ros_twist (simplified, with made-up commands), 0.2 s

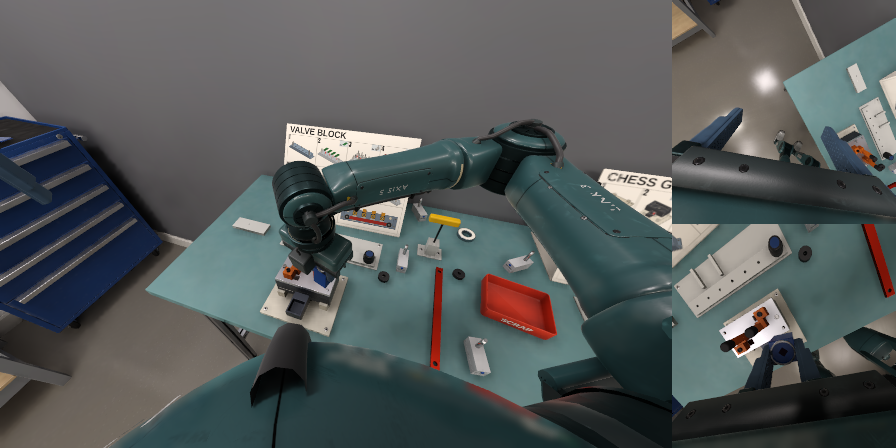R 353 -32 1029, 14 -10 -99, -71 -70 -3, 29. L 403 400 1209, 24 8 -97, 34 -94 0, 110. Base. Head -10 45. Camera 110 -14 1397, 70 -12 -71, -17 -98 0

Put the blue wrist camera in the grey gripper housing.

right_twist: {linear: {x: 0.005, y: 0.156, z: -0.109}, angular: {x: -0.13, y: -0.05, z: 0.67}}
right_gripper: {position: 0.000}
left_twist: {linear: {x: 0.000, y: 0.000, z: 0.000}, angular: {x: 0.00, y: 0.00, z: 0.00}}
left_gripper: {position: 0.110}
cmd_vel: {linear: {x: 0.000, y: 0.000}, angular: {z: 0.00}}
head: {pan: 0.00, tilt: 0.00}
